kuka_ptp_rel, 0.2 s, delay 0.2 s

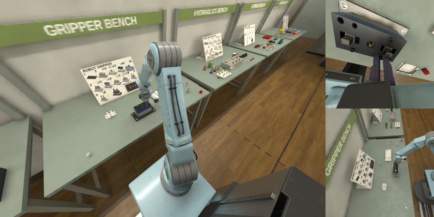R joints 25 32 14 109 -24 46 -49, 525 -128 95, 0 0 -100, 54 -84 0, 7. Torso joints 457. Base. Camera 3 135 665, 54 -42 -73, -62 -78 0

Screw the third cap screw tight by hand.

PTP_REL {A1 -1.21, A2 -0.03, A3 -1.77, A4 -0.24, A5 1.68, A6 0.32, A7 5.21}
GRIP(0.0)
